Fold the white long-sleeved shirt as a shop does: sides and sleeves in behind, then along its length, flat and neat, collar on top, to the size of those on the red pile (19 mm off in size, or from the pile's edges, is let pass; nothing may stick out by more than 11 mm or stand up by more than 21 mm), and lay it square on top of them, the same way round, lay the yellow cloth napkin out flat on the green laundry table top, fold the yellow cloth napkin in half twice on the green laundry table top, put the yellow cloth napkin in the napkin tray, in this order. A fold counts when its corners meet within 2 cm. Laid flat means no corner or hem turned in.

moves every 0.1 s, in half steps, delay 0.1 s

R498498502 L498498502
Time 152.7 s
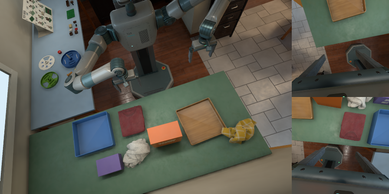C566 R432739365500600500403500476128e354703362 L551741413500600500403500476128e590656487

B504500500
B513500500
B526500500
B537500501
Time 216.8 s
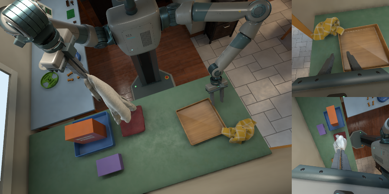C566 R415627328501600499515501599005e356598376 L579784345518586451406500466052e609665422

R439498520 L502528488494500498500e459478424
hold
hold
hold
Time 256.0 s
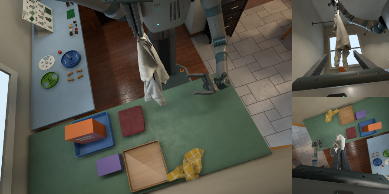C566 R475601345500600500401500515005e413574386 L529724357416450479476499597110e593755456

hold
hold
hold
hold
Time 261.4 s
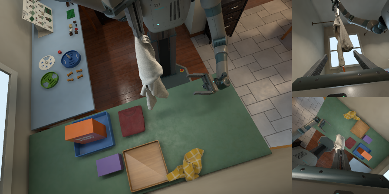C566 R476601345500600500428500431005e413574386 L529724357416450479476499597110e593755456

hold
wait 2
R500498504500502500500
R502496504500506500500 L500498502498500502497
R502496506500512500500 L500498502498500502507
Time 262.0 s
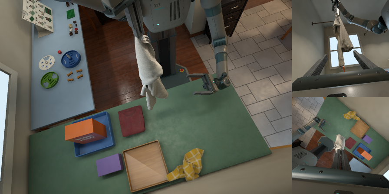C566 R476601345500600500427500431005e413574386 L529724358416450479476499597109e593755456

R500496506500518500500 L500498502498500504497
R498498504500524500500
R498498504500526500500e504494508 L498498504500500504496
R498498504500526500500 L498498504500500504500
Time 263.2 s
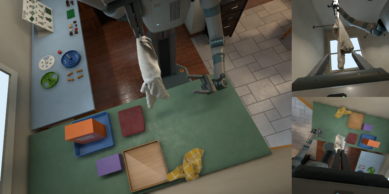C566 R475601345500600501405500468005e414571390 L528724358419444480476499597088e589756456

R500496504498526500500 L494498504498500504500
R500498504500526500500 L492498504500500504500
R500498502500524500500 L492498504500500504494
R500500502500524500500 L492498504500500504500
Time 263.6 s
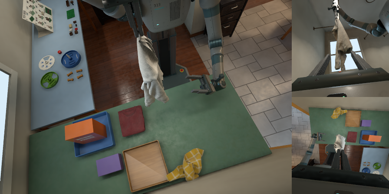C566 R475600345500600500401500483005e414570391 L526724358421442480476500597082e587757456

R500498504500526500500 L492498504498500504496e478508495
R500498504500526500500e508494508 L490496504498500504500
R500498504500526500500 L488496504498500506492
R500498504500524500500 L486492503498500510500
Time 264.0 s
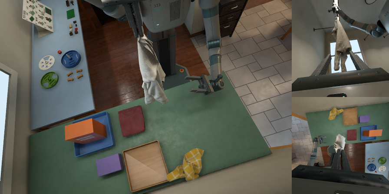C566 R475601345500600500400500499005e415569392 L525724358422440481476500597070e584758456

R500498506500524500500 L480492503497500514492
R500498504500524500500 L470488503495500514500e440512492
R500498504500524500500 L460486500495500514492e424512491
R500498504500524500500 L450484498495500516500
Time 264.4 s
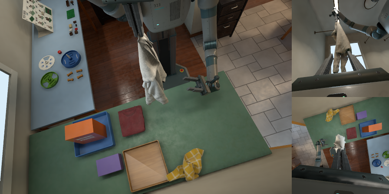C566 R475601345500600500401500514005e415568394 L521722358427434482476500597054e577759455

R500498504500524500500 L444482498497500516492
R500498504500524500500 L440482500497500516500
R500498504500524500500e506494508 L438482500497500514493
R502498504498522500500 L436480498495500514500
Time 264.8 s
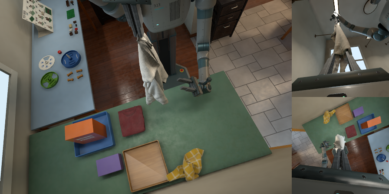C566 R475601345500600500404500528005e416567395 L511720358434427484477499597039e564761454

R502498504498522500500 L438480498495500514497
R502498504500518500500 L450484498498500512500
R500496504500512500500 L464488501
L482492501500500504500
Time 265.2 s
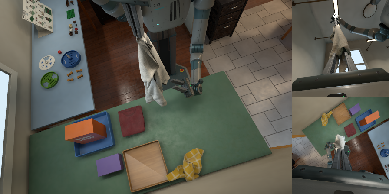C566 R475601345500600500408500540005e416566397 L500717357440422485476499597036e551760451

hold
hold
L502498504
R502498504
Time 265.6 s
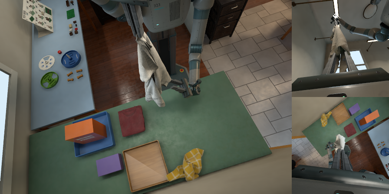C566 R475601345500600500409500541005e416566397 L499716357440421485476499597036e550760451

hold
hold
hold
R504498504 L504498504
hold
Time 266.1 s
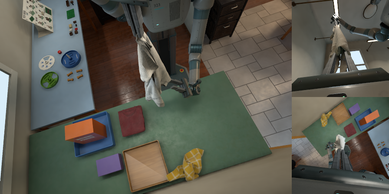C566 R475601345500600500409500541005e416566397 L499716357440421485476499597036e550760451

hold
hold
hold
hold
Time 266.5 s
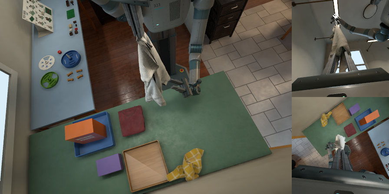C566 R475601345500600500409500541005e416566397 L500716357440421485476499597036e550760451

hold
hold
hold
hold
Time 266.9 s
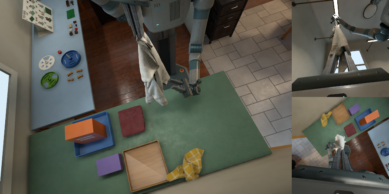C566 R475601345500600500409500541005e416566397 L500716357440421485476499597036e550760451

hold
hold
hold
hold
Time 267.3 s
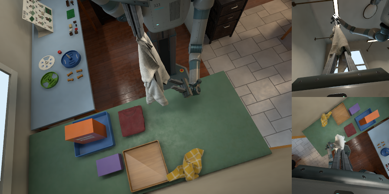C566 R475601345500600500409500541005e416566397 L500716357440421485476499597036e550760451

hold
hold
hold
hold
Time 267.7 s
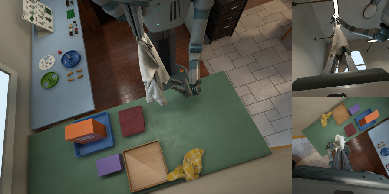C566 R475601345500600500409500541005e416566397 L500716357440421485476499597036e550760451

hold
hold
hold
hold
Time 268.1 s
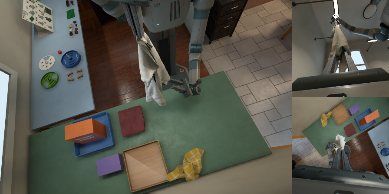C566 R475601345500600500409500541005e416566397 L500716357440421485476499597036e550760451

hold
hold
hold
hold
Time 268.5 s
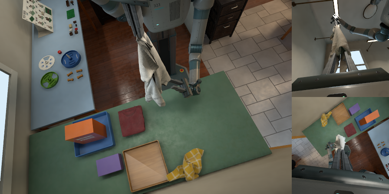C566 R475601345500600500409500541005e416566397 L500716357440421485476499597036e550760451

hold
hold
hold
hold
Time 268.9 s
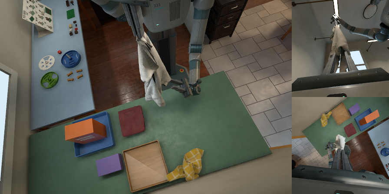C566 R475601345500600500409500541005e416566397 L500716357440421485476499597036e550760451

hold
hold
hold
hold
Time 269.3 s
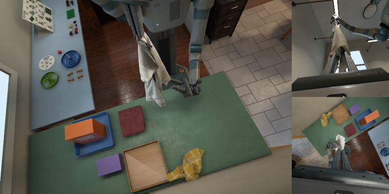C566 R475601345500600500409500541005e416566397 L500716357440421485476499597036e550760451

hold
hold
hold
hold
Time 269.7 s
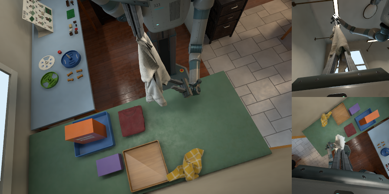C566 R475601345500600500409500541005e416566397 L500716357440421485476499597036e550760451

hold
hold
hold
hold
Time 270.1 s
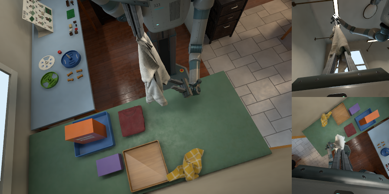C566 R475601345500600500409500541005e416566397 L500716357440421485476499597036e550760451

hold
hold
hold
hold
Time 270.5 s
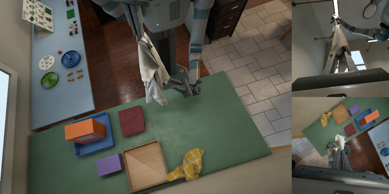C566 R475601345500600500409500541005e416566397 L500716357440421485476499597036e550760451

hold
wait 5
L500494502
L496490502
L492480500
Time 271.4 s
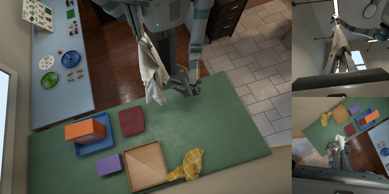C566 R475601345500600500409500541005e416566397 L500716357440421485476499597036e550760451

L486472499e498498492
L482466497
L478466495
L474464495
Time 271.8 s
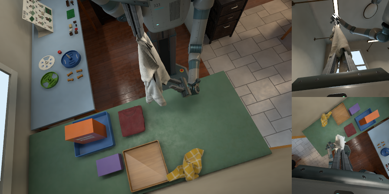C566 R475601345500600500409500541005e416566397 L497712356440421485477499597036e550760450

L472462495498500500503
L474462497
L476464499500500500497
L476466499
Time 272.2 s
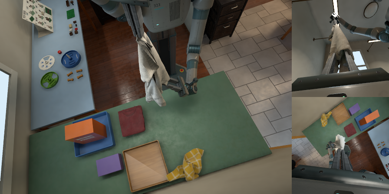C566 R475601345500600500409500541005e416566397 L492706355440421486477500597039e547759449

L478468499500500500497
L482474499e502498488
L488480500
hold
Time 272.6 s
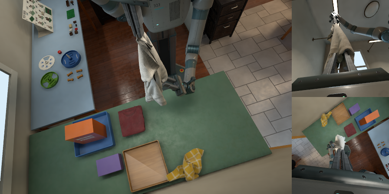C566 R475601345500600500409500541005e416566397 L488701354440421486477500597033e544759448

hold
hold
L500498504500500500504
hold
